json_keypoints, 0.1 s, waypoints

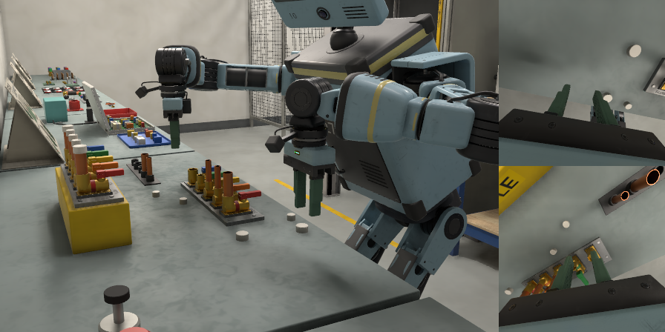R 529 -162 137, 0 0 -100, -32 -95 0, 33. L 406 316 90, 0 0 -100, 2 -100 0, 44. Base. Camera 877 1118 408, -39 -89 -25, -91 40 -1
{"right": {"points": [529.1, -161.9, 257.3, 537.6, -136.8, 137.3, 520.5, -186.8, 137.3]}, "left": {"points": [405.2, 316.7, 210.2, 406.1, 284.3, 90.4, 405.1, 347.9, 90.1]}, "base": [0.0, 0.0, 0.000]}

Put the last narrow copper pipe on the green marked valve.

{"right": {"points": [544.0, -201.3, 257.3, 552.6, -177.8, 137.3, 536.2, -224.9, 137.3]}, "left": {"points": [405.7, 315.2, 210.3, 406.2, 283.9, 90.2, 405.4, 347.4, 90.5]}, "base": [0.5, -0.5, 0.001]}
